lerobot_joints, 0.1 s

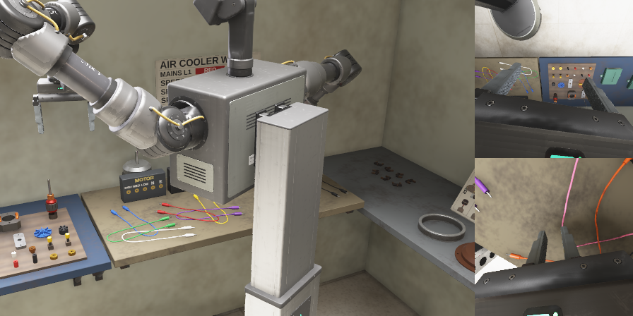R joints 59 92 -109 113 -30 -15 -103, 274 -543 82, 19 8 -98, 39 -92 0, 26. L joints 154 45 -121 134 -73 43 133, 358 302 506, 0 0 -100, 64 77 0, 110. Torso joints 864. Base. Camera -736 1063 969, 55 -74 -39, -80 -60 2
{"right_j1.pos": 59.2, "right_j2.pos": 92.2, "right_j3.pos": -109.4, "right_j4.pos": 113.4, "right_j5.pos": -29.7, "right_j6.pos": -14.7, "right_j7.pos": -102.6, "right_grip.pos": 23, "left_j1.pos": 153.7, "left_j2.pos": 44.7, "left_j3.pos": -121.0, "left_j4.pos": 133.6, "left_j5.pos": -73.2, "left_j6.pos": 42.5, "left_j7.pos": 133.0, "left_grip.pos": 100, "t1.pos": 863.6, "forward.pos": 0.0, "left.pos": 0.0, "turn_left.pos": 0.0}

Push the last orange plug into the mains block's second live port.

{"right_j1.pos": 55.0, "right_j2.pos": 94.6, "right_j3.pos": -110.9, "right_j4.pos": 119.5, "right_j5.pos": -26.8, "right_j6.pos": -14.2, "right_j7.pos": -127.3, "right_grip.pos": 23, "left_j1.pos": 153.7, "left_j2.pos": 44.7, "left_j3.pos": -121.0, "left_j4.pos": 133.6, "left_j5.pos": -73.2, "left_j6.pos": 42.5, "left_j7.pos": 133.0, "left_grip.pos": 100, "t1.pos": 863.6, "forward.pos": -0.1, "left.pos": 0.0, "turn_left.pos": 0.0}
